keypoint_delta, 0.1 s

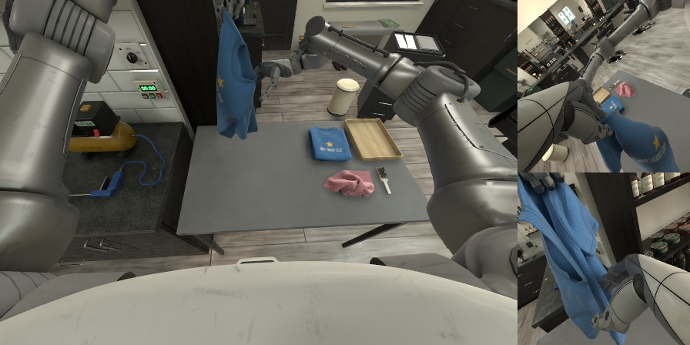R -12 362 561, -55 57 -61, -74 0 67, 47, tips 13 19 134, 25 83 135, 6 82 136, -12 83 131. L -81 158 569, 0 100 0, -98 0 21, 0, tips 17 -44 135, 24 -56 136, 8 -55 136, -11 -52 132. Base. Camera 681, 0 84 54, 100 0 0

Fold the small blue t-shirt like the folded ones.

R486515484503500497496500503t500500500i500500500m500500500r500500500 L500500500t503474490i498516494m498509496r500499500 B500500500
